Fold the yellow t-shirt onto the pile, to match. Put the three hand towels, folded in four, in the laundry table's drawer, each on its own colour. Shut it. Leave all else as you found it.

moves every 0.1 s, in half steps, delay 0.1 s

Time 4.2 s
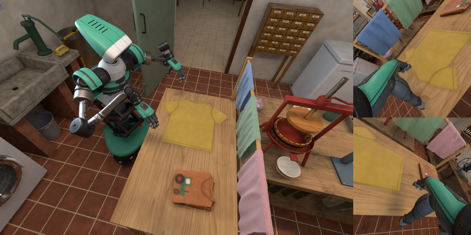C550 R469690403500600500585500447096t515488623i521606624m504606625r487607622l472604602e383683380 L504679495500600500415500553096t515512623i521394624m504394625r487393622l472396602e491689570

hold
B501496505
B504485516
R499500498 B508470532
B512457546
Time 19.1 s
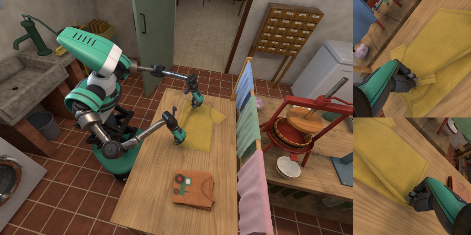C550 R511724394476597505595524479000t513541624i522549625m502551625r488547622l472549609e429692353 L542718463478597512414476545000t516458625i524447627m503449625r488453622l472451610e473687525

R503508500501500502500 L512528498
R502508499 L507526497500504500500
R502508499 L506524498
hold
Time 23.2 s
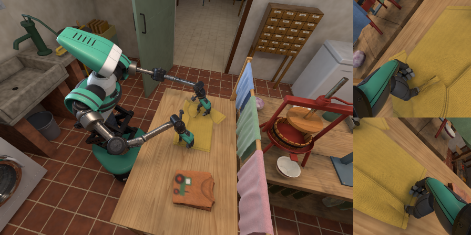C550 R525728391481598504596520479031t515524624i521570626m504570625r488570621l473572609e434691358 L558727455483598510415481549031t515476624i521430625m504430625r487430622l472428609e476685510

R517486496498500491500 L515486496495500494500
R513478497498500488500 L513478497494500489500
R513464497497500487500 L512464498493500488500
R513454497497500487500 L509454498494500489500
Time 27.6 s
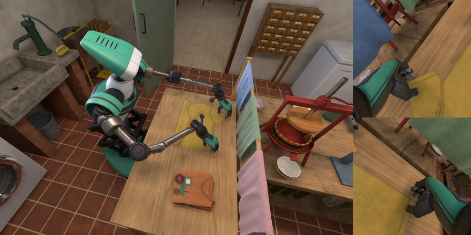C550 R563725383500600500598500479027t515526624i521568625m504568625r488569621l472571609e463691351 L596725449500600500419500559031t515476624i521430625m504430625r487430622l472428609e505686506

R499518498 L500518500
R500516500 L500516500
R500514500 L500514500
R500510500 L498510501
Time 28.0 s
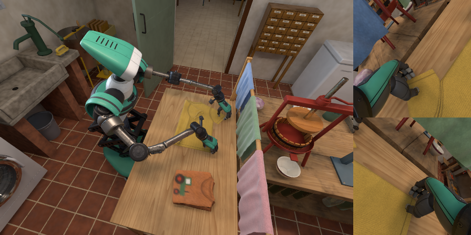C550 R563729383500600500598500479027t515526624i521568625m504567625r488569621l472571609e462693351 L596729449500600500419500559031t515476624i521430625m504430625r487430622l472428609e504687505

R500504500 L498504501
hold
L501504502
R500502500t500500501
hold
Rt500501500i500497500m500498500r500498500l500497500 Lt500497500i500501500m500502500r500503500l500503500
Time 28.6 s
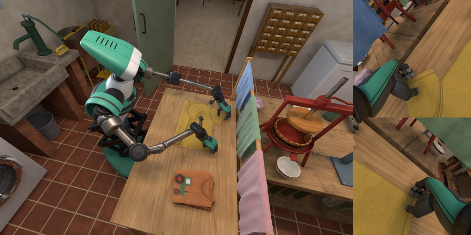C550 R563730383500600500598500479027t515526624i521568625m504567625r488569621l472571609e462693351 L596730449500600500419500559030t515476624i521430625m504431625r487430622l472428609e504688505

R497504500t500505500i500495500m500496500r500496500l500495500 L497504502t500495500i500503500m500504500r500505500l500505500
R496504501t500505500m500496500l500495500 L495504504m500504500r500505500l500505500
R491502502i500495500m500496500r500496500l500495500 L494504505t500496500i500503500m500504500r500505500l500505500
R491504502t500505500i500495500m500496500r500496500l500495500 L492504506t500496500i500503500m500504500r500505500l500505500
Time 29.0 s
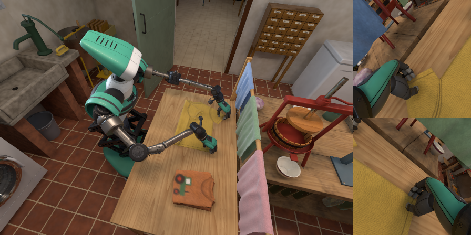C550 R562730383500600500598500479019t515529625i521563625m504564625r488565621l472566609e462693351 L595730449500600500419500559023t515472624i521433625m504434625r487435622l472433609e504688506

R491504502t500505500i500495500m500496500r500496500l500495500 L492504506t500497500i500503500m500504500r500505500l500505500
R491502502t500504500i500495500m500495500r500496500l500495500 L492504509t500497500i500503500m500504500r500505500l500505500
R491502502t500504500i500494500m500495500r500496500l500495500 L493504508t500497500i500503500m500504500r500505500l500505500
Rt500504500i500494500m500495500r500496500l500495500 L494504505i500503501m500504501r500505500l500505500
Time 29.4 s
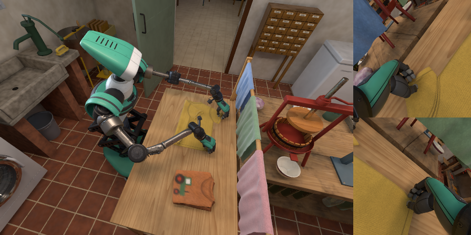C550 R560730383500600500598500479007t515536624i521558626m504559625r488560621l472560609e461693350 L594730450501600500419500559014t515466624i521436625m504439625r487441622l472439609e504690509

Rt500504500i500494500m500495500r500496500l500495500 Lt500498501i500503501m500504501r500505500l500505500
R498502501t500504500i500493499m500495500r500496500l500495500 Lt500498500i500504500m500504500r500506500l501505500
Rt500505500i500493498m500495500r500496500l501495500 Lt500497500i500507499m500505500r500506500l501505500
Rt500506500m500494499r500496500l501495500 Lt500496500m500505500r500506500l500505500
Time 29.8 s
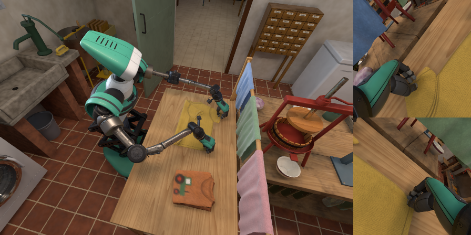C550 R560730383500600500598500479000t515539625i522552626m504554626r488555621l472553609e460693349 L593730451501600500419500559006t515464624i521440626m504444625r487448622l472445609e503690510

Rt500507500m500493499r500496500 Li500505500m500504500l500505500
Rt500508499r500496500 Lt500496500i500504500m500505500
Rt500507498m500496498r500495500 Lt500494500i500505500m500505500
Rt501514496i499494498m500493497 Lt500494500i500506500m500506500
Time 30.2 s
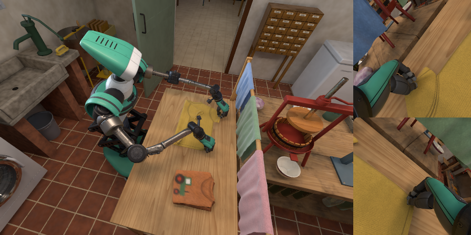C550 R560729384500600500598500479000t515540626i522549625m504552627r488550621l473549609e460693349 L593730451501600500419500559000t515462625i521446626m504448626r487453622l472451609e503690510

Rt501516494i499492497 Lt500498499i500506499m500502499
Rt501516495m501493497 Lt500494498i500504499m500503499
Rm502492497 Lt500488497i500505498m500504498
Lt501483495i499507497m501505498
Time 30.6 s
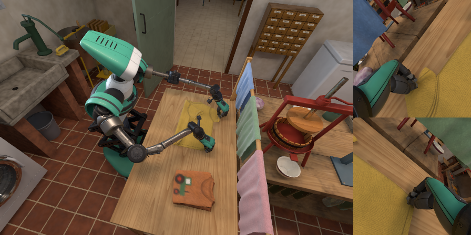C550 R560730384500600500598500479000t515541626i522548625m503551627r488547621l473549609e460693349 L593730451501600500419500559000t515463626i521449626m504450626r487453622l472451609e503690510

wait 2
L501506502m500505498
Rt501517494i498493497 Lt501483495
R499500498t502526490i497489495m500490495 L500496503t502474490i499511495m500507496
R497492500t503536484i497483492m501487493 L497484502500498500500t504464483i499517492m501510494
